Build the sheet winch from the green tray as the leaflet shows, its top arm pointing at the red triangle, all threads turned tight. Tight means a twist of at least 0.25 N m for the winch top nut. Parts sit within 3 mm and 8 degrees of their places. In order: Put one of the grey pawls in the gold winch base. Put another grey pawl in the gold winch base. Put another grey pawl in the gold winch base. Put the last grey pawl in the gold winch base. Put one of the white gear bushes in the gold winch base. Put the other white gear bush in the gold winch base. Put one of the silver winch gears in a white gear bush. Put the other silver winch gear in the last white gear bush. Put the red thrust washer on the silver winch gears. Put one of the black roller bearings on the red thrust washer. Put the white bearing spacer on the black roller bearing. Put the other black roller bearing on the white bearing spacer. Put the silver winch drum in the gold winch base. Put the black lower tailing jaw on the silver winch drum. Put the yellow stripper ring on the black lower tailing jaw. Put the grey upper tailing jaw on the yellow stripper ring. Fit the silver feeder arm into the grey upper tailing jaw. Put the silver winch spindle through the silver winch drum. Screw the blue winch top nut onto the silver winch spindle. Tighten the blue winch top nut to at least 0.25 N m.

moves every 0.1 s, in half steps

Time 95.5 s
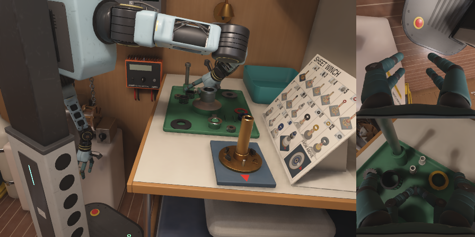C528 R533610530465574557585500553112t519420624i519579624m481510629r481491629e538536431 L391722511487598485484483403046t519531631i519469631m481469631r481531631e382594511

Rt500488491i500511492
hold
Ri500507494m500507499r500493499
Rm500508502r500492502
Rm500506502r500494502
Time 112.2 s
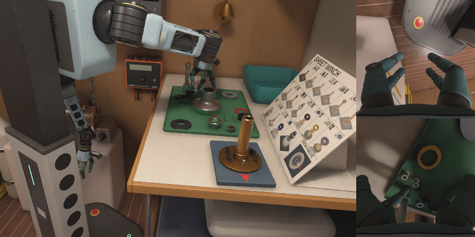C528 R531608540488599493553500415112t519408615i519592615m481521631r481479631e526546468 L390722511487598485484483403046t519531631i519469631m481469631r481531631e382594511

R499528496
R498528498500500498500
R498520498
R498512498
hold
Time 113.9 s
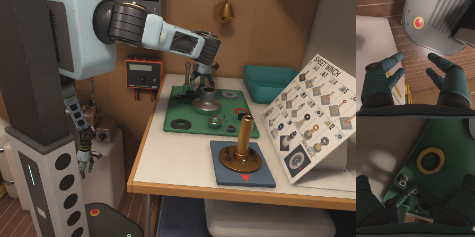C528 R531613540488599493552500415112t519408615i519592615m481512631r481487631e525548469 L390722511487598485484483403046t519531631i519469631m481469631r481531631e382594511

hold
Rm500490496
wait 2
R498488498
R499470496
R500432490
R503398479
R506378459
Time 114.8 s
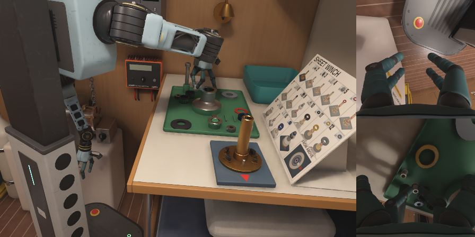C528 R531604539489599493552500415112t519408615i519592615m481512631r481487631e527545467 L390722511487598485484483403046t519531631i519469631m481469631r481531631e382594511

R512376431
R517394402498492500500
R524420379498484500500
R525450362498476500500
R526474354498472502500
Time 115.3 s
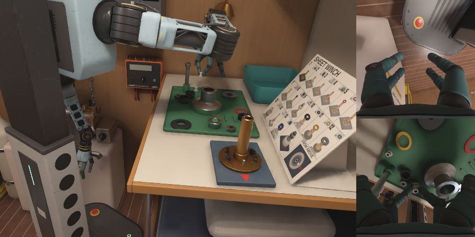C528 R535585520490599493558500419112t519408615i519592615m481512631r481487631e536538448 L390722511487598485484483403046t519531631i519469631m481469631r481531631e382594511

R527494350498468502500
R525506350496464503500
R525514350496460501500
R523518351496458501500
R523518351498456500500
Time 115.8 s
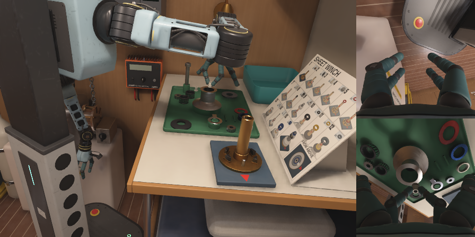C528 R541586491492599490576500435112t519408615i519592615m481512631r481487631e537535420 L391722511487598485484483403046t519531631i519469631m481469631r481531631e382594511

R523518351498456500500
R523520349498456500500
R523520349498456500500
R523518349498458500500
R521518349498458500500
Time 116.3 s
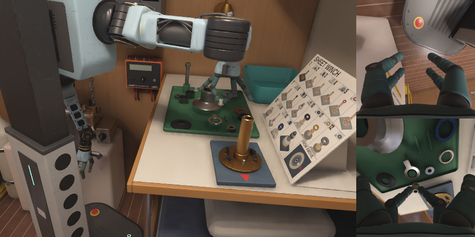C528 R546590461496599488592499461112t519408615i519592615m481512631r481487631e527525395 L391722511487598485484483403046t519531631i519469631m481469631r481531631e382594511

R521520349498460500500e419448411
R523522351498464500500e419454422
R524528355500468500500
R521532361500472500500
R517532390498478500500
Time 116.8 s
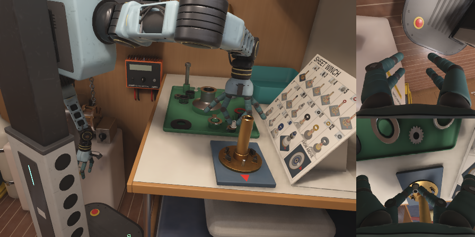C528 R551595431498599487599500485112t519408615i519592615m481512631r481487631e511515379 L390722511487598485484483403046t519531631i519469631m481469631r481531631e382594511

R510528422498486500500
R505522455
R502516475
R500508490500498498500
hold
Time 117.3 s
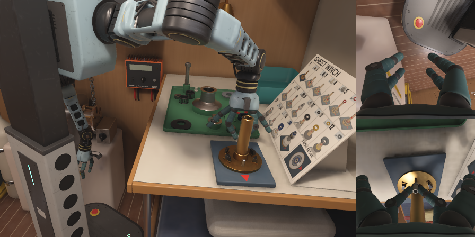C528 R553600421499599486600500492112t519408615i519592615m481512631r481487631e507513377 L391722511487598485484483403046t519531631i519469631m481469631r481531631e382594511

hold
R496498499500500500500
hold
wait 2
R498502500
R498506500500500502500
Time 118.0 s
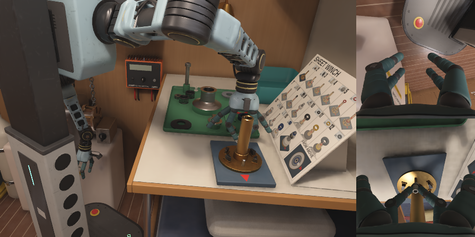C528 R553600421499599486600500492112t519408615i519592615m481512631r481487631e507513377 L391722511487598485484483403046t519531631i519469631m481469631r481531631e382594511

R498510500502500502500
R498512500
R498514498
R498514498
R498514498
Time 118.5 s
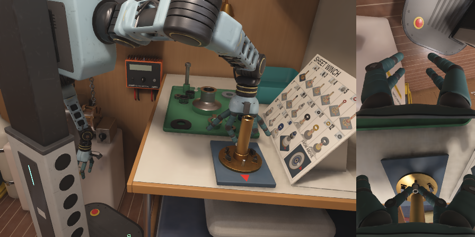C528 R553603421498599487600501492112t519408615i519592615m481512631r481487631e508513377 L391722511487598485484483403046t519531631i519469631m481469631r481531631e382594511

R498514500
R498514500
R498514498
R498514498500500500500
R498512498
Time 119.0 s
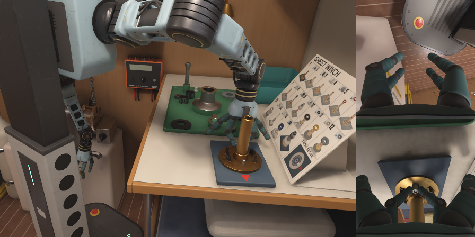C528 R553606421498599487600501492112t519408615i519592615m481512631r481487631e510514378 L391722511487598485484483403046t519531631i519469631m481469631r481531631e382594511

R496510501
hold
hold
R498500498
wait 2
Rm500507500r500492500
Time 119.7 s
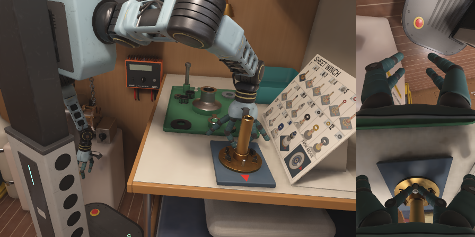C528 R553607421498599487600501492112t519408615i519592615m481512631r481487631e510514378 L390722511487598485484483403046t519531631i519469631m481469631r481531631e382594511

Rm500506499r500493499
hold
Rm500507499r500494499
Rm500504500r500498500
Rm500502501
